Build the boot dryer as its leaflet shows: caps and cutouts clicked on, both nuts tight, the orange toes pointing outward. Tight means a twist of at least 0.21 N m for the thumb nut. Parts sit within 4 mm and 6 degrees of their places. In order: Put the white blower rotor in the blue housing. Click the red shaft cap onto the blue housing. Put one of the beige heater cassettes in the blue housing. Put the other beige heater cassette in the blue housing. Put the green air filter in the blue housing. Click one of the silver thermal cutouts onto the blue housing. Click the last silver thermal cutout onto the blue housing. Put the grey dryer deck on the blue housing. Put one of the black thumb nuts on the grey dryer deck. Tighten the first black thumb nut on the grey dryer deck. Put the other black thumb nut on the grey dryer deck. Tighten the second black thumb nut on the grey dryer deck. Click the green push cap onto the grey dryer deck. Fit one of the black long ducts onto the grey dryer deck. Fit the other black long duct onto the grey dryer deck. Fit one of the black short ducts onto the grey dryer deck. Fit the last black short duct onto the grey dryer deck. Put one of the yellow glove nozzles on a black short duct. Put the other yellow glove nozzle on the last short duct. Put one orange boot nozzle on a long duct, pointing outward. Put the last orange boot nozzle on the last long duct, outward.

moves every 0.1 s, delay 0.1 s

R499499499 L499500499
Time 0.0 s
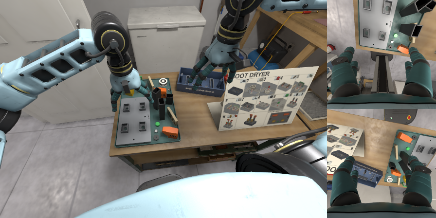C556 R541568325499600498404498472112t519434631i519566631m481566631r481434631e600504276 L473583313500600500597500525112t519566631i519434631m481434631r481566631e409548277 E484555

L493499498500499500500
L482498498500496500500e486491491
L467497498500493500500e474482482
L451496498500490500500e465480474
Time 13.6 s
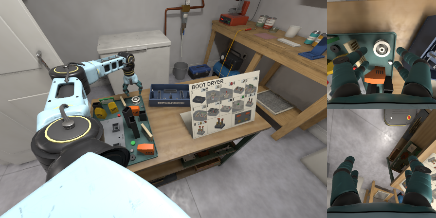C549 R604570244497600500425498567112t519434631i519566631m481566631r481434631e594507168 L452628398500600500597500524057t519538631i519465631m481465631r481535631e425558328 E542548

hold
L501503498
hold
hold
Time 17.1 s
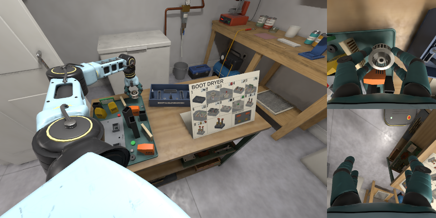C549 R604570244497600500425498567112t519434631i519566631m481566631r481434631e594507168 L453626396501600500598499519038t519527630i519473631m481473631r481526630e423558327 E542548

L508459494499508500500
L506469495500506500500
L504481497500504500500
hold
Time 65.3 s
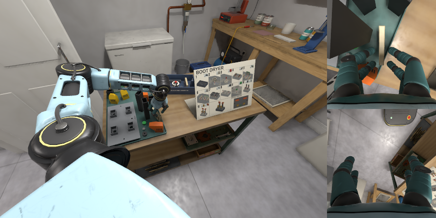C549 R604570244497600500425498567112t519434631i519566631m481566631r481434631e594506169 L493631359488598516580500560027t518522631i519479631m481479631r481521631e428557330 E542548

L499521498
L500515499
hold
hold
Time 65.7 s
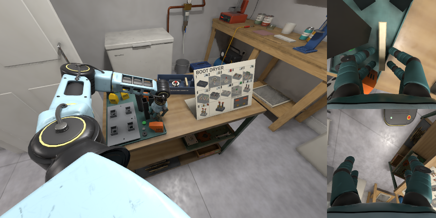C549 R604570244497600500425498567112t519434631i519566631m481566631r481434631e594506169 L493637359488598516580500560027t518522631i519479631m481479631r481521631e430558331 E542548

L499500499t500494500i500505500m500504500r500494500
hold
Lt500494500m500504500r500494500
Lt500494500i500505500m500504500r500494500
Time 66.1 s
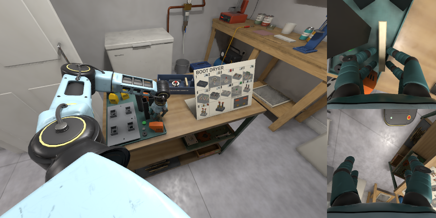C549 R604570244497600500425498567112t519434631i519566631m481566631r481434631e594506169 L493637359488598516580500560018t518517631i519482631m481482631r481517631e430558331 E542548

Lt500494500i500505500m500504500r500494500
Lt500494500m500504500r500494500
Lt500499500i500499500m500505500r500497500
Lt500492496i500512495m500511496r500488495
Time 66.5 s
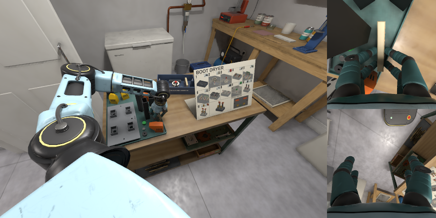C549 R604570244497600500425498567112t519434631i519566631m481566631r481434631e594506169 L493637359488598516580500560011t518512632i519485632m481484631r481512632e430558331 E542548

Lt500485492i500524488m500522489r500477488
Lt500479488i500533481m500530482r500469480
Li500531482
Lt500481490
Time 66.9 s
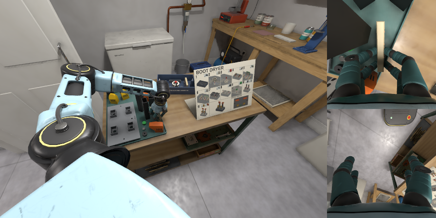C549 R604570244497600500425498567112t519434631i519566631m481566631r481434631e594506168 L493638359488598516580500560008t518510630i519486631m481487631r481511631e430558331 E542548

Lr500471482
Lt500486493i500524488m500523488r500477487
Lt500495498i500509497m500508497r500492497
Lt500501500i500499500m500499500r500501500
Lt500503500i500497500m500497500r500503500
Lt500505500i500495500m500495500r500505500
Lt500507500i500494500m500494500r500508500
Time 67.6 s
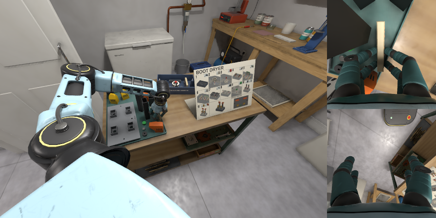C549 R604570244497600500425498567112t519434631i519566631m481566631r481434631e594506169 L493637359488598516580500560013t518513631i519484631m481484631r481513631e430558331 E542548

Lt500506500i500496500m500496500
Li500499500m500499500r500504500
hold
hold
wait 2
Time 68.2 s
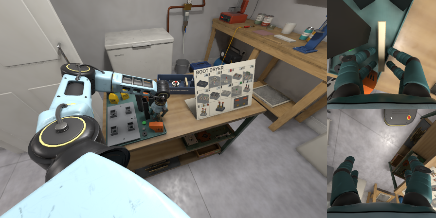C549 R604570244497600500425498567112t519434631i519566631m481566631r481434631e594506169 L493637359488598516580500560023t518519631i519480631m481480631r481520631e430558331 E542548

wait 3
Lt500496501i500505500m500505500r500494500
hold
Lt500496500i500505500
Lt500495500i500505500m500505500r500496500
Lt500496498i500505498m500505498r500494498
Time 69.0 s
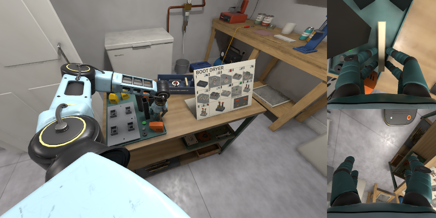C549 R604570244497600500425498567112t519434631i519566631m481566631r481434631e594506169 L493637359488598516580500560014t518515631i519485631m481485631r481515631e430558331 E542548

Lt500493498i500509497m500509497r500490496
Lt500494497i500509496m500509496
Lt500495498r500491496
hold
L499499499
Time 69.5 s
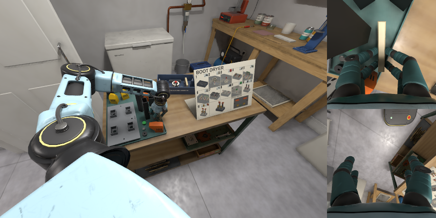C549 R604570244497600500425498567112t519434631i519566631m481566631r481434631e594506169 L493637359488598516580500560010t518513630i519487630m481487630r481513631e430558331 E542548

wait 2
Lt500491497i500514494m500514494r500485494
Lt500486493i500522489m500522489r500477488
hold
Lr500478489
Lt500487494m500522489
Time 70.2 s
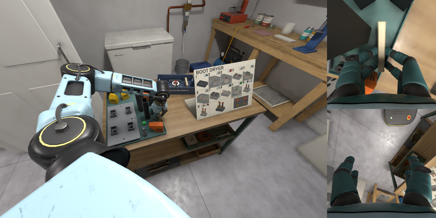C549 R604570244497600500425498567112t519434631i519566631m481566631r481434631e594506169 L492637359488598516580500560008t518512630i519487630m481487630r481512630e430558331 E542548

Lt500486494i500523488m500524488r500477488
Li500524487m500524487r500476487
hold
L500498499
L500491500i500523488r500477488
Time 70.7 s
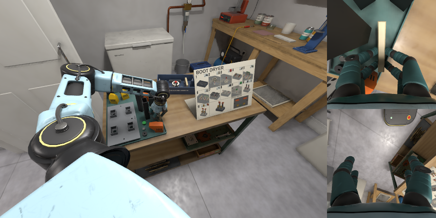C549 R604570244497600500425498567112t519434631i519566631m481566631r481434631e594506169 L492637359488598516580500560008t518512630i519488630m481487630r481512630e430558331 E542548

L501481500
L503467501
L506457502
L513453508
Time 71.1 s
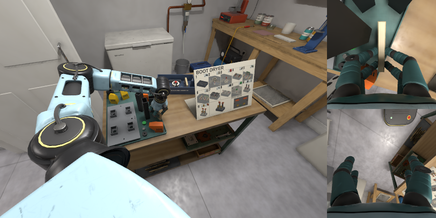C549 R604570244497600500425498567112t519434631i519566631m481566631r481434631e594506168 L493631359488598517580500559008t518512630i519488630m481487630r481512630e429557331 E542548

L518454515
L519459523500502500500
L515466530500505500500
L504476538500510500500
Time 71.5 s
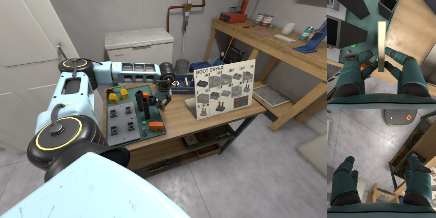C549 R604570244497600500425498567112t519434631i519566631m481566631r481434631e594506169 L498618364488598516581500559008t518512630i519488630m481488630r481512630e431554332 E542548

L494485545500514500500
L486492550500517500500
L482496552501519500500
L481498553501520500500
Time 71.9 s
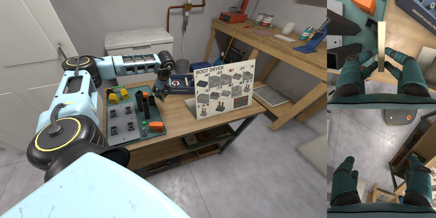C549 R604570244497600500425498567112t519434631i519566631m481566631r481434631e594506168 L497613378491598517588501547008t518512630i519488630m481488630r481512630e434553333 E542548

L481499551502519500500
L484498542502516500500
L487498531502512500500
L492497518
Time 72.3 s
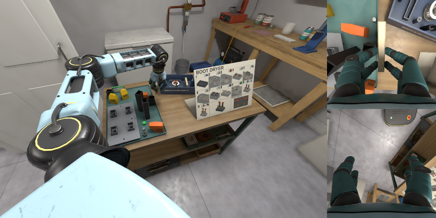C549 R604570244497600500425498567112t519434631i519566631m481566631r481434631e594506168 L492613393494598518596500529008t518512630i519488630m481488630r481512630e436553334 E542548

L495498509
hold
hold
hold
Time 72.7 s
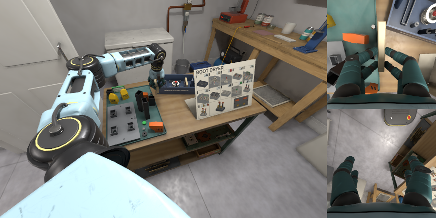C549 R604570244497600500425498567112t519434631i519566631m481566631r481434631e594506168 L490612397495598520597500524008t518512630i519488630m481488630r481512630e437553334 E542548

hold
B503501500
B512505500
B525511500
B537516500
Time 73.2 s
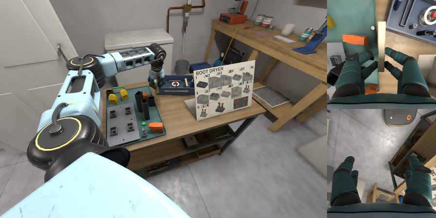C548 R604570245498600500425498567112t519434631i519566631m481566631r481434631e594507169 L491612398495598520597500524008t518512630i519488630m481488630r481512630e437554335 E542548

B545519500
B550521500
B550522499
B546520499
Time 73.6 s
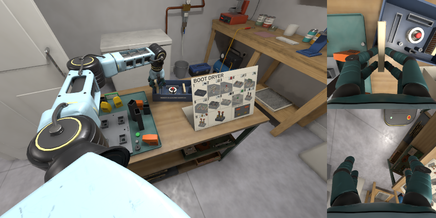C549 R604571244497600500425498567112t519434631i519566631m481566631r481434631e593506165 L490613397495598520597500524008t518512630i519488630m481488630r481512630e436553331 E542548

B537516500
B526511500
B513505500
hold
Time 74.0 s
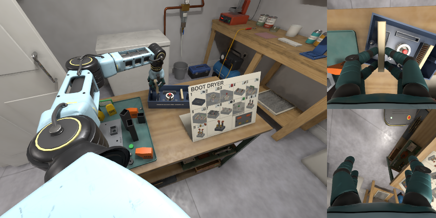C549 R604570243497600500425498566112t519434631i519566631m481566631r481434631e593506165 L490613396495598519597500524008t518512630i519488630m481488630r481512630e436553331 E542548

hold
hold
hold
hold
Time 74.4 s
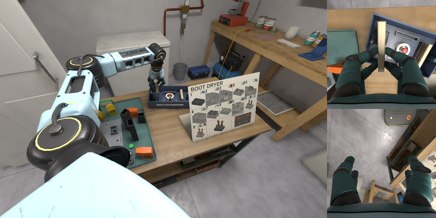C548 R604570244498600500425498567112t519434631i519566631m481566631r481434631e594507169 L490612397495598520597500524008t518512630i519488630m481488630r481512630e437553335 E542548

hold
hold
hold
L500501498500503500500
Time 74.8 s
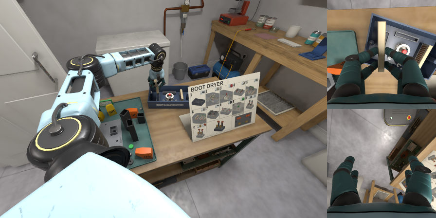C549 R604570244497600500425498567112t519434631i519566631m481566631r481434631e594506168 L490613397495598520597500524008t518512630i519488630m481488630r481512630e437553334 E542548

L501506498500507500500
L502511498500513501500
L502515496500516501500
L502518495500518501500
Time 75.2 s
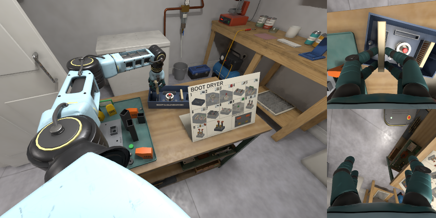C549 R604570244497600500425498567112t519434631i519566631m481566631r481434631e594506168 L491615397496598520599500516008t518512630i519488630m481488630r481512630e437554334 E542548

L501521495500516501500
L501526497500512500500
L500530498t500487494
L500528499
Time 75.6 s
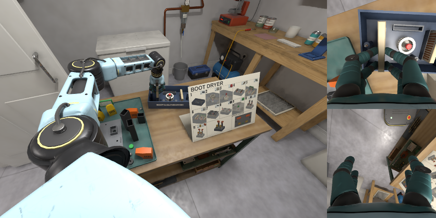C549 R604570244497600500425498567112t519434631i519566631m481566631r481434631e594506168 L491622396498598520600502500008t518512630i519488630m481488630r481512630e436556334 E542548

L499523498501501500500
L499513498
L499506498
hold
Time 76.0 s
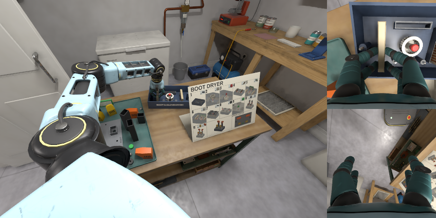C549 R604570244497600500425498567112t519434631i519566631m481566631r481434631e594506168 L491629396499598520600501499008t518512630i519488630m481488630r481512630e437558334 E542548

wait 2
L500500499
L500502499
L500503498500501500500
L500503498
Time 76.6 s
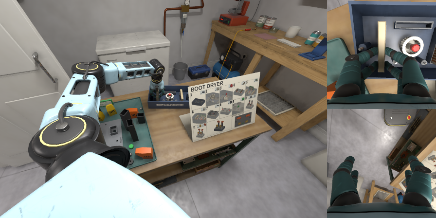C549 R604570244497600500425498567112t519434631i519566631m481566631r481434631e594506168 L491630396499598521600501499008t518512630i519488630m481488630r481512630e437558334 E542548

L501503498i500524487m500524487
L501503499
L501503499
L500503499
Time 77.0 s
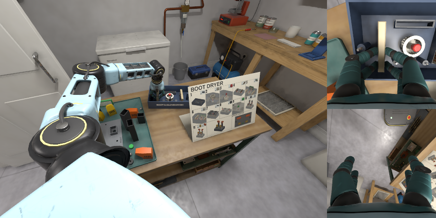C549 R604570244497600500425498567112t519434631i519566631m481566631r481434631e594506168 L491631396499598520600501498008t518512630i519488630m481488630r481512630e437559334 E542548

L500504498
L499505498
hold
hold
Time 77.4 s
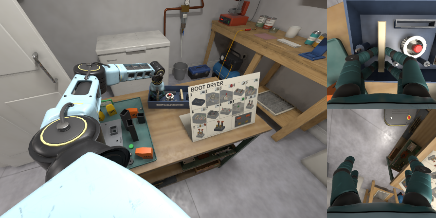C549 R604570244497600500425498567112t519434631i519566631m481566631r481434631e594506168 L491633396499598521600501498008t518512630i519488630m481488630r481512630e438559334 E542548

hold
hold
L500500499
L500501499500500501500
L501502498
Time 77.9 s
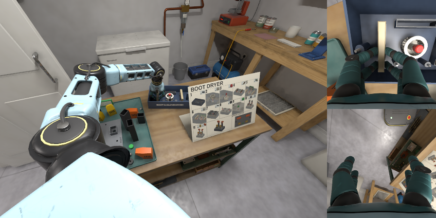C549 R604570244497600500425498567112t519434631i519566631m481566631r481434631e594506168 L491633396499598521600501498008t518512630i519488630m481488630r481512630e438559334 E542548

L501502498500500502500
L501503498
L501503498500500502500t500490496i500518491m500519491r500482491
Lt500497499i500506498m500507498r500494498
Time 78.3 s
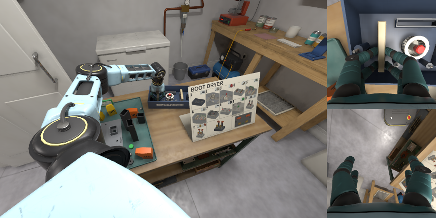C549 R604570244497600500425498567112t519434631i519566631m481566631r481434631e594506168 L491635396497598521600503498008t518512630i519488630m481488630r481512630e439560334 E542548

Lt500501500i500499500m500499500r500501500
L500500498t500502500i500498500m500498500r500502500
hold
hold
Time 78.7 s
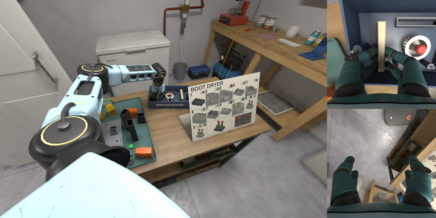C549 R604570244497600500425498567112t519434631i519566631m481566631r481434631e594506168 L491635396496598520600504498013t518514630i519485631m481485631r481514631e440560334 E542548

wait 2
L499495499
L499490499t500503500i500497500m500497500r500503500
L499484499
L500480499t500502500
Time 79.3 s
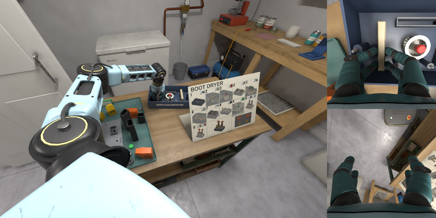C549 R604570244497600500425498567112t519434631i519566631m481566631r481434631e594506168 L491634396496598520600504498014t518515630i519485630m481485630r481515631e439560334 E542548

L500483499t500502500i500498500m500498500r500503500
Li500498500m500498500
Lt500502501
Lt500502501r500502501
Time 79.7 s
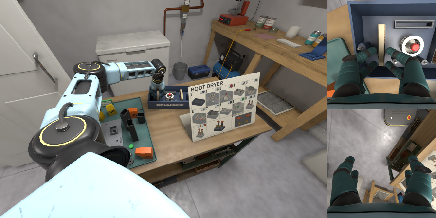C549 R604570244497600500425498567112t519434631i519566631m481566631r481434631e594506168 L491629396497598521600504498020t518518630i519482630m481482630r481518631e438558334 E542548

Li500499501m500499501
L500499499r500501500
L500497499
L499489500499499499500
L497478500497499498500t500506500i500494500m500494500r500506500
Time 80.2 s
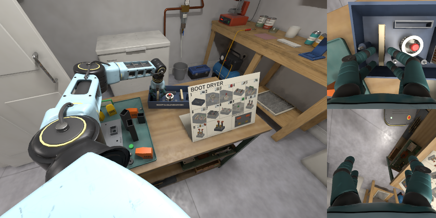C549 R604570244497600500425498567112t519434631i519566631m481566631r481434631e594506168 L491629396496598520600504498023t518520631i519480631m481480631r481520631e438558334 E542548

L491467501496498497500t500508500i500492500m500492500r500508500
L484461501495497496500t500505500i500495500m500495500r500505500
L470467500495496497500t500514500i500486500m500486500r500514500
L456477499495495498500t500523500i500476500m500476500r500524500
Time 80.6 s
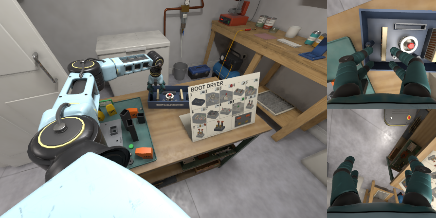C549 R604570244497600500425498567112t519434631i519566631m481566631r481434631e594506168 L488620396499599516600501500036t518526631i519474631m481474631r481526631e436556334 E542548

L443488497495494499500t500531500i500468500m500468500r500532500
L436493496495494499500i500475499m500475499
L434495494496494499500
L434496494496494500500
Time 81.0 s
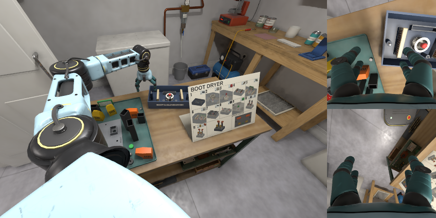C549 R604570244497600500425498567112t519434631i519566631m481566631r481434631e594506168 L472615396500599511600499506096t518557631i519445632m481445632r481555632e427554330 E542548

L434497493496494500500
L434497494496494500500
L434497494496494500500
L434497495496494500500
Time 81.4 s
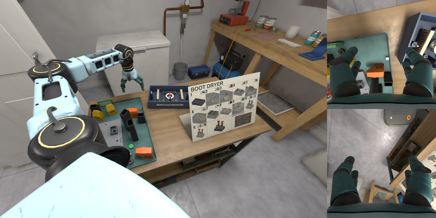C549 R604570244497600500425498567112t519434631i519566631m481566631r481434631e594506169 L451615394500600507599499512101t518559631i519441631m481441631r481559631e417553323 E542548

L434497495496494500500
L434497496496494500500
L435496496496493500500
L436498495496494500500
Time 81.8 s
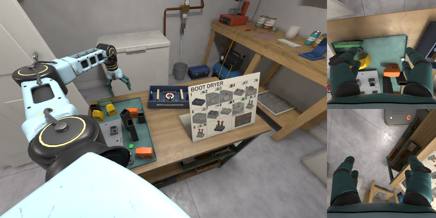C549 R604570244497600500425498567112t519434631i519566631m481566631r481434631e594506169 L431614393501600503598499519101t518559631i519441631m481441631r481559631e412552319 E542548

L437503494497495500500
L439512494
L446523494
L456532495
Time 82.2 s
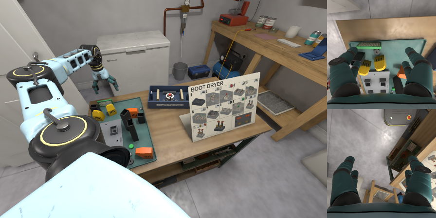C549 R604570244497600500425498567112t519434631i519566631m481566631r481434631e594506169 L411616392501600499597499524101t518559631i519441631m481441631r481559631e410552317 E542548

L471534496
L485529498
L495519499
hold
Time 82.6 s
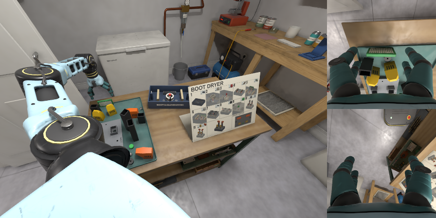C549 R604570244497600500425498567112t519434631i519566631m481566631r481434631e595506169 L402626391501600499597499524101t518559631i519441631m481441631r481559631e412553318 E542548

hold
hold
L500499498
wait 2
L501506500t500499500i500502500m500502500r500499500
